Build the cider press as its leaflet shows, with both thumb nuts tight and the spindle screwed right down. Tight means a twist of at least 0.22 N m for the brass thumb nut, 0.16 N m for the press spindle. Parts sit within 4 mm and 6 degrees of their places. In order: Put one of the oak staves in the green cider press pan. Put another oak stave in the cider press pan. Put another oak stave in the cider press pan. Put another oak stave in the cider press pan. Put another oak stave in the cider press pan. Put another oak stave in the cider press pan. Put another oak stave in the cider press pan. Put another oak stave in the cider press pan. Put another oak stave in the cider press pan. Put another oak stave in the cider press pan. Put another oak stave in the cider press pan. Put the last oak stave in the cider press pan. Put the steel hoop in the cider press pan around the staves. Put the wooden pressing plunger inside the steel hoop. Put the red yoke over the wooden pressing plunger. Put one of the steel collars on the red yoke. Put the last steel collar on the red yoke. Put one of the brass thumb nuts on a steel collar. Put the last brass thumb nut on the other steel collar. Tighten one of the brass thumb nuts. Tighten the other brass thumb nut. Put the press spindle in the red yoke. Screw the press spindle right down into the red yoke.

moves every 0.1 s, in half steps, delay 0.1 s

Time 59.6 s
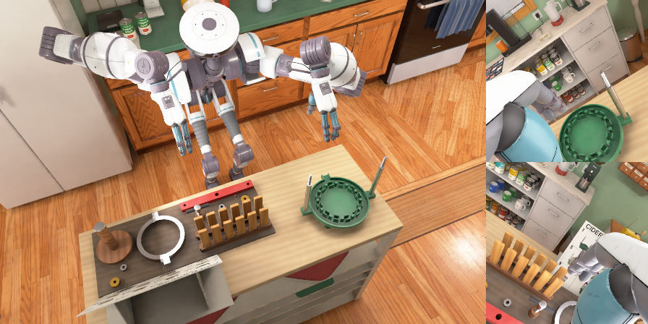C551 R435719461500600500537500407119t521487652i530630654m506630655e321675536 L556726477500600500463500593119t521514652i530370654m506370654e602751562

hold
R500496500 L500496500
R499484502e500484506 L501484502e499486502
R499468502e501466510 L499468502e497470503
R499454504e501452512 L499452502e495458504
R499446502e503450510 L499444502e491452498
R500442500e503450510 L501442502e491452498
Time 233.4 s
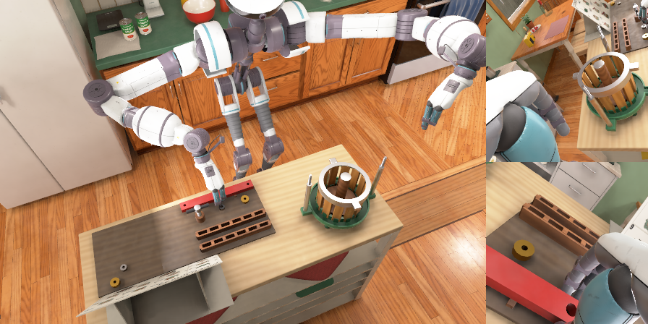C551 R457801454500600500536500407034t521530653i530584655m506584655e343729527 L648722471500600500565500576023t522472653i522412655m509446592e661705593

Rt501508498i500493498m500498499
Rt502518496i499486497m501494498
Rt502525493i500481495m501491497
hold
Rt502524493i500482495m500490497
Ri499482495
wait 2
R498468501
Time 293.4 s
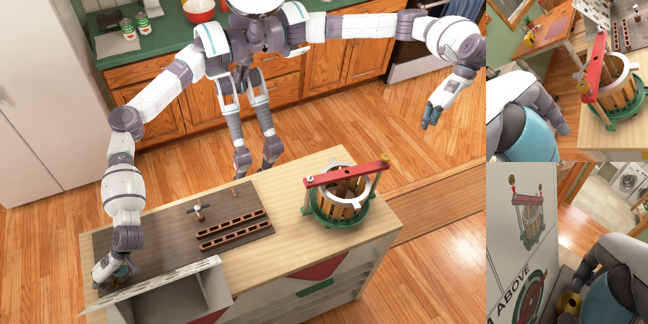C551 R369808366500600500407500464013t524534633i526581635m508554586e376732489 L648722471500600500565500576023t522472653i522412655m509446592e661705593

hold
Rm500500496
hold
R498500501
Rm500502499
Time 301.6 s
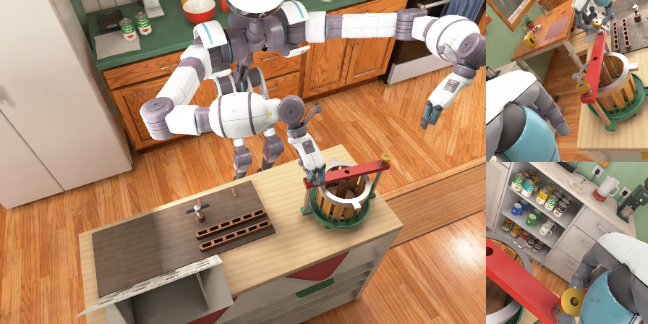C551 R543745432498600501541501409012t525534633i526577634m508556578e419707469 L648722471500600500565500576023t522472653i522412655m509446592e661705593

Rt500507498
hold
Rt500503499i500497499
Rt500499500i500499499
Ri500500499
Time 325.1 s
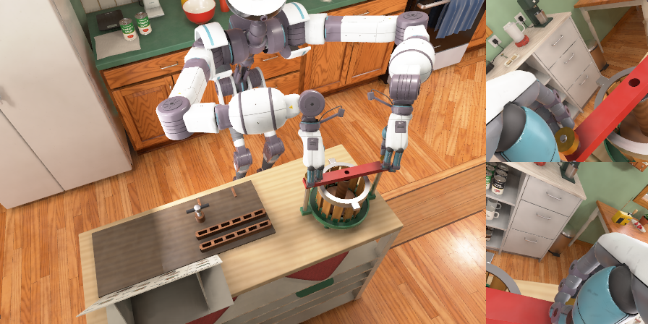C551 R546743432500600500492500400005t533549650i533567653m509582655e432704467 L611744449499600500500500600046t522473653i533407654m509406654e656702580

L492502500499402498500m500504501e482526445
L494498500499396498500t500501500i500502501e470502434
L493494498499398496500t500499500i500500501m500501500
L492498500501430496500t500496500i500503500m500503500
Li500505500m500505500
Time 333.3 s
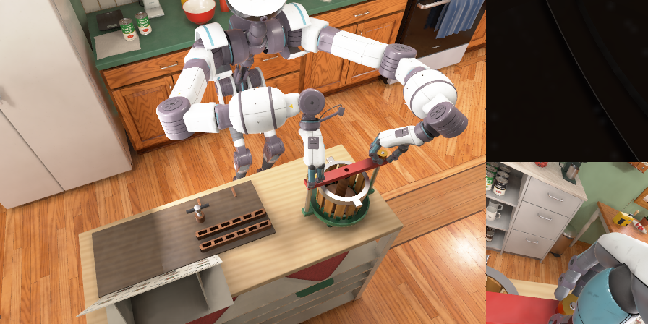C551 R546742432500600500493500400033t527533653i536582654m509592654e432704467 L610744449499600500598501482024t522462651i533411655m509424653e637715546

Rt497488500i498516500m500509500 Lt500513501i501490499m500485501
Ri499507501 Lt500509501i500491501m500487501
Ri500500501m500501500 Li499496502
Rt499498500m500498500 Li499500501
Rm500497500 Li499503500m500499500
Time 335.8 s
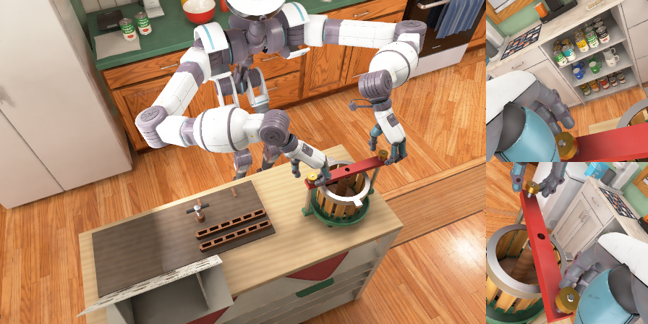C551 R542743432499600500595501467051t521523653i534594655m509594655e412717470 L609743455498600499434499575050t521477653i534406655m509406654e654707573

Ri500497499 Lt500501500
hold
hold
hold
R508498500i499500500 L500500500
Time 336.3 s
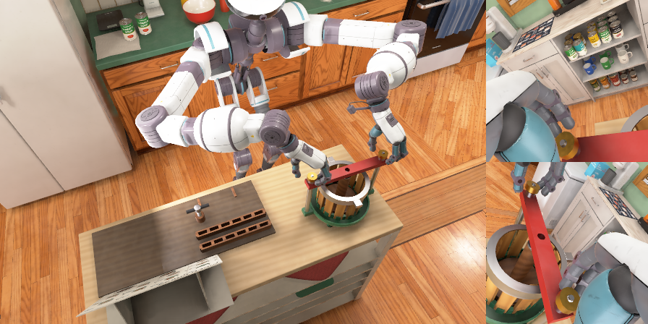C551 R542743432499600500595501467050t521523653i534594654m509593655e412717470 L609743455500600500431500573051t521477653i534406655m509407654e652705571

R516498499t500504500i499498500m500497499 L504500499t500496500i500502500m500502500
R516498499502498499500t501510499i499496500m500495499 Lt500499500i500501500m500501500
Rt501516498i500493500m500492498 Lt500499500
Rt500499500i501501500m500500501 Lt500493499i500504499m500504499
Rt499496501i501501501m500501501 Lt500499500i500501500m500501500
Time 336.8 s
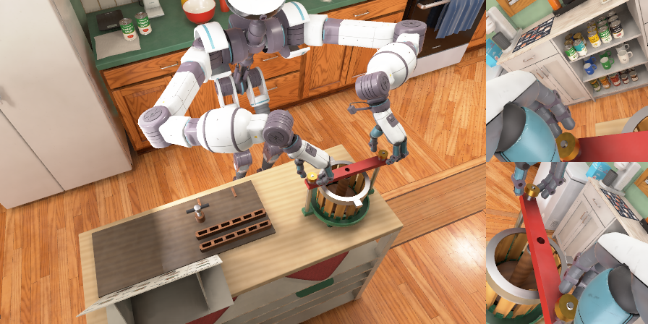C551 R545743432499600500595501468034t522534652i533588654m509587653e414717470 L610743455500600500431500573048t521476653i534408655m509408654e652705571

Rt499492501m500503501 Lt500498500i500501500m500501500
Rt500500501i500499500m500498500 L501500502t500494499i500503500m500503500
Rt500505500i500495500m500495500 Lt500498500i500502500m500503500
Ri500494500 Lt500497500i500504500m500504500
Rt500505500i500495500m500495500 Lt500498501i500504501m500504501
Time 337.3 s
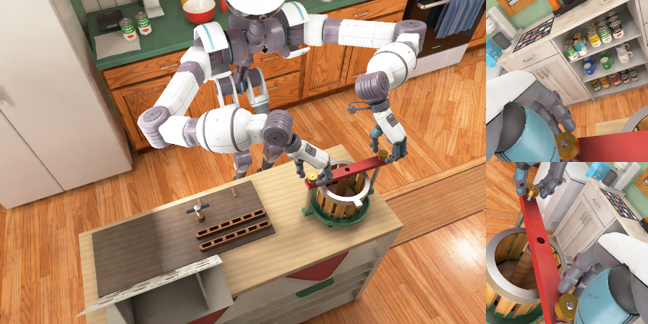C551 R545743432499600500595501468037t522530653i534588655m509586655e414717470 L610743455500600500431500573037t522469653i534412654m509412654e653705571

Rt500504500i500494500m500495500 Li500504500m500504500
Rt500504500i500494500m500495500 Lt500497500i500505500m500505500
Rt500504500i500497500m500499500 Lt500496500i500506500m500505500
Rt500504500i499500499 Lt500496500m500505500
Rt500504499i499495499m500497499 Lt500496500i500501500m500501500
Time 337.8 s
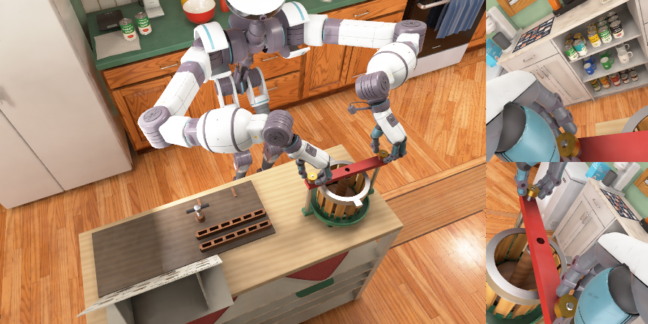C551 R545743432500600500595501468027t522535654i534583655m509582655e414717470 L610743455500600500431500573028t522466653i534418655m509419655e653705571

Rt501513496i499490498m500491497 Lt500492498i499504498m500504498
Rt502521493i498485496m499487495 Lt501483495i499509497m500508496
Rt502524492i498484495m499486494 Lt502476492i498514496m499512495
Rm499487495
Rt503524492 Lt503476492i498514496m499512495
Ri498486496 Lm500512496
Lt503479494i498512497m500511497
Lt503482495i498511497m500509497
Lt502484496i499510498m499508497
R498498501500510500500 L500500500500510500500t503483495i499510497m499509496
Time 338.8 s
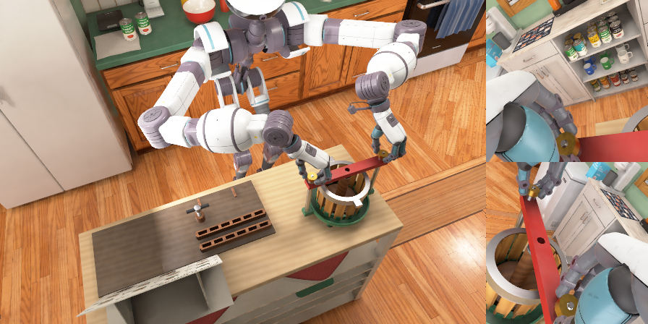C551 R545743432500600500595501468022t521538653i535580655m508580654e414717470 L610743455500600500431500573024t521464653i534419655m509420654e653705571

R498498501500524500500 L498500499500526500500t503480494i498512497m499510496
R500498500498536501500e494482502 L498500501500538500500t502483495i498510497m500508497
R500498500498540501500 L498500501500544500500t501482494e516508533
R499498498500534500500 L498500501500536500500t500480493i499512496m500508497
Rt509524493m500486495 L498500499499520502500t498478493i499515496m500509497
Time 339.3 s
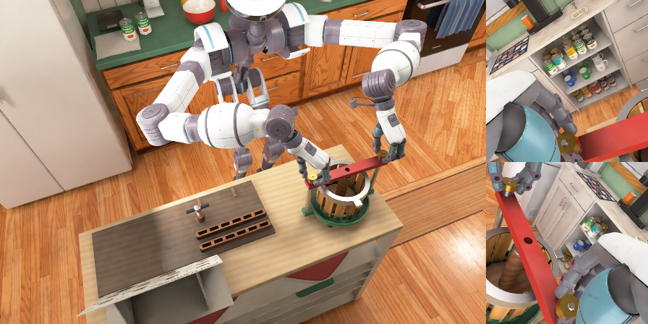C551 R545743432499600500585501447022t516537652i535579654m508581655e413714470 L610743455501600500452500588023t525463653i533418655m508422654e655708576

Lt497477493
R498498499498502501500t511525492 Li498515496
hold
hold
R498500499500510500500t512525492 L496500499500512500500
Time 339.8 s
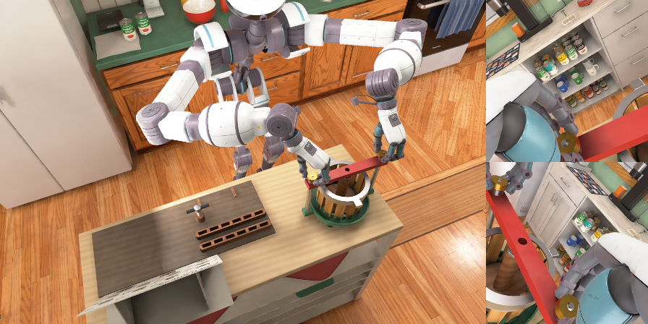C551 R545743432500600500582500443022t516537652i535579654m509581655e413713470 L610743455500600499457501590021t525463653i535420655m508423654e656708578

R498500499500520500500 L496500499500522500500
R498500501500526500500 L498500499500528500500t496478493
R500500500500526500500t513525492 L496500499500528500500
R500500500500518500500 L495500497500520500500t493478493
Rt515526492i497488496m499485494
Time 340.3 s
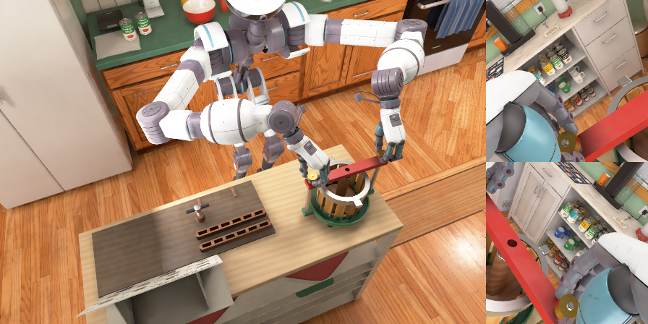C551 R545743432500600500573500431023t516537652i535578654m509581655e414712470 L611743455501600500473501596020t527462653i535419655m507424654e657709580

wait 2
Rt509513497i498494498m499492497 Lt496489497i499507498m501503499
Rt499500500i500500501m499500500 Lt500499500i500500501m500501500
Rt500499500i500501500m500501500 Lt500501500i500499500m500499500
hold
R498500499t501500500i500501500m501500500 Lt499501499i500499499m500499499
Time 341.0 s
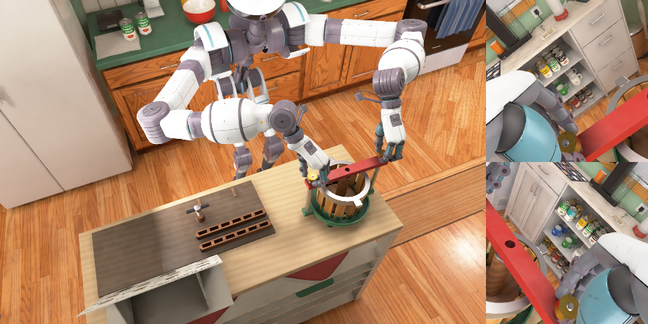C551 R545743432500600500572500430026t514535653i535579655m509583655e414712470 L611743455501600499474501597023t528464653i535418656m507423654e657710581

Rt501499500i500501500m500501500 Lt499501500m500499500
Rt502495500i500505500m500505500 Lt499504500i500495500m500494500
Rt504491500i499510499m499508499 Lt497509500i499493500m502488500
Rt505492500i499510499 Lt496509500i499493500m502486500
Ri499506500m500503499 Lt496506500m502490501
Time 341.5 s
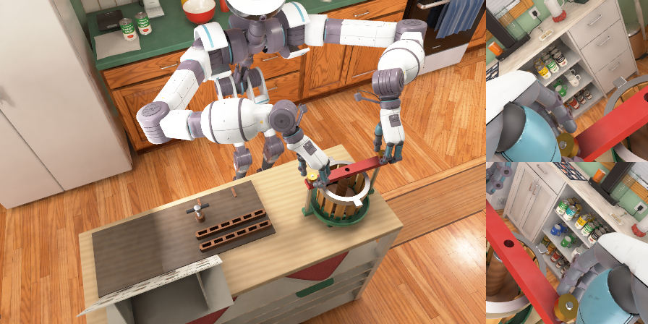C551 R545743432500600500571500430039t518528653i535587654m509589655e414711470 L610743454500600499475501597037t525471653i534412655m508414654e657710580

Lt497502500m501498501
Rt501500501
hold
Lm500501500
Rt501500500
hold
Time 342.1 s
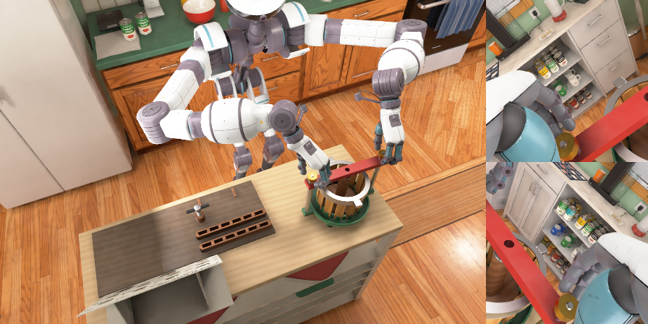C551 R545743432500600500571500430045t521526654i534591654m509591654e414711470 L610743454500600499475501597045t522475653i534410655m509409655e657710580

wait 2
R501464504t500501500i500499500m500499500 L501470502
R497432505500502500500t500504499i499499500e507462502 L502442501500504500500e498474499
R480420504500506500500t500501500 L511420507500520500500
R455446503500508500500i500499500 L521428521500538500500
R418480499500510500500 L548444536500550500500
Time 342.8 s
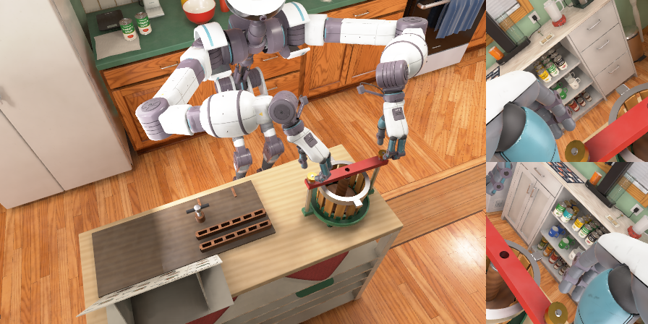C551 R544733432500600500570500429042t521528653i533590654m509590654e414706470 L611734455500600500480500598045t522475653i534410655m509409655e657706581

R391510497500512500500e405510532 L571464550501554502500e522512562
R370528497501512502500e386518544 L590478563501558502500e523520572
R362530499501512502500e382522552 L594482572501560502500e522520568
R358532498502512501500e384528559 L597484574501558502500e516518556
R360532498502512499500e390528566 L593486568502554501500
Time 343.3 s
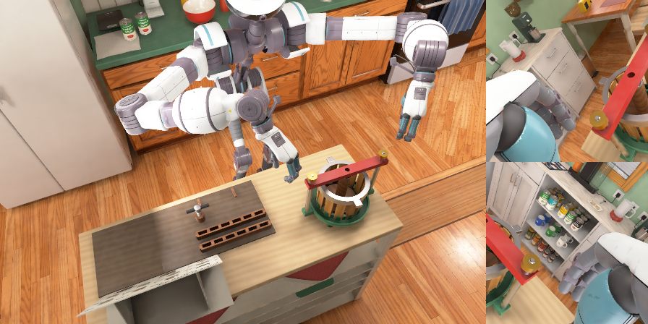C551 R517734432500600499563500422043t521527653i534589654m509590654e391709480 L628725467501600499527501596045t522475653i534410655m509409655e662709596

R361530495502514499500e390522574 L576488553502544499500
R361530495502514501500e398518578 L557492537502532499500
R360528491501514502500 L531494520502518501500
R357530488501512502500
R359532487501512502500
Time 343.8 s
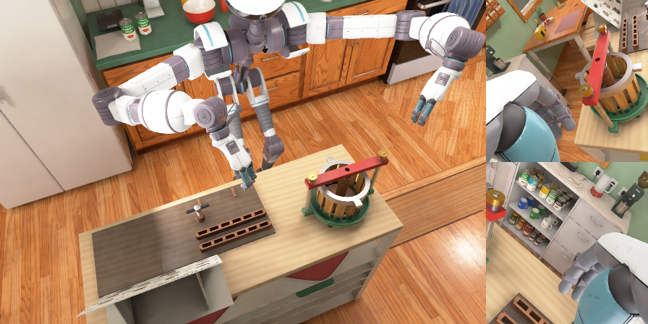C551 R482742431500600500553500415043t521527653i534589654m509590654e364715499 L645721479500600499557501582045t522475653i534410655m509409655e663711602

R362536493502514501500
R374552496502514499500
R389570497500516500500
R413596501501516502500
R438610504501514502500
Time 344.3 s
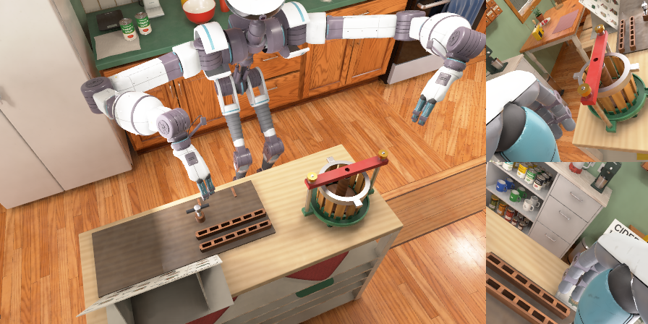C551 R449753429501600500543500410043t521527653i534589654m509590654e346720521 L644721480499600500558501582045t522475653i534410655m509409655e663711602

R467606501500510500500
R489584497500508500500
R501548498
hold
R502500501498500501500
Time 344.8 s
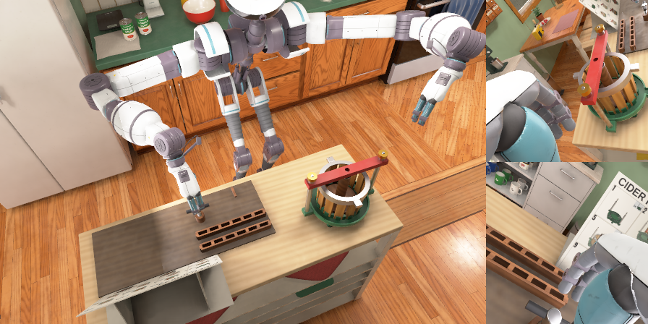C551 R440775430500600501535501406042t521526653i534589654m509590654e342722528 L645722479500600500558500582045t522475653i534410655m509409655e663711602

R501498502
hold
R498512501
R498536501500498500500
R497554503
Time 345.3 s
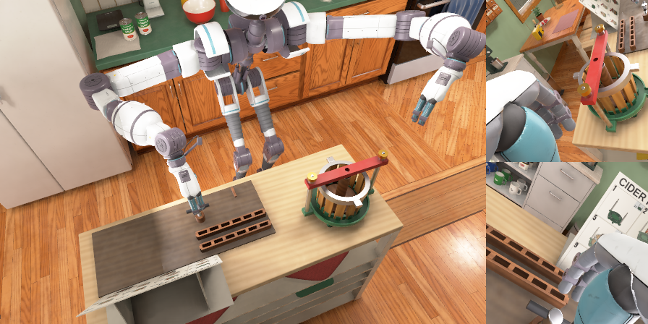C551 R441776430500600500535500406042t521526653i534589654m509590654e342722528 L645721480499600500558500582045t522475653i534410655m509409655e663711602

R497554505
R497540505t500504500i500497500m500497500 L500500500
R499522502t500502500i499500500m499500500
R500508500t501507499i499498500m500498500
Rt500502500i500498500m500498500
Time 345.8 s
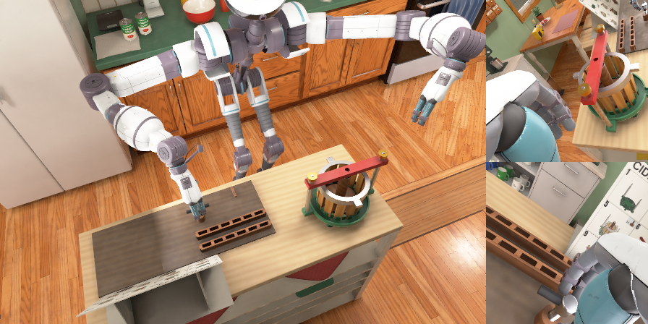C551 R440787431500600500536500407039t521529653i534587654m509588654e341723529 L645722479500600500558500582045t522475653i534410655m509409655e663711602

Rt500502500i500499500m500499500
Rt500506499i500497499m500497499
Rt500502500i500498500m500498500
Rt500504500i500496500m500496500
Rm500497501
